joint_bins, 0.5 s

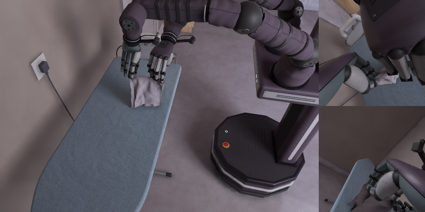R joints -25 67 35 60 -2 25 -54, 602 384 1022, 9 43 -90, 9 90 43, 0, tips 15 39 137, 21 51 140, 4 50 139, -13 48 136, -28 50 121. L joints 18 47 27 53 -29 73 -82, 725 385 1021, 11 43 -90, -17 90 41, 0, tips 16 -39 138, 21 -52 141, 4 -48 140, -13 -44 136, -28 -47 121. Torso joints 530. Camera 437 1115 1622, 16 -69 -71, -97 -22 -1

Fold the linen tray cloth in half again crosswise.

147 117 135 154 134 117 116 0 128 128 128 128 128 128 128 128 128 128 128 128 128 128 128 118 129 124 138 124 124 138 0 128 128 128 128 128 128 128 128 128 128 128 128 128 128 128 128
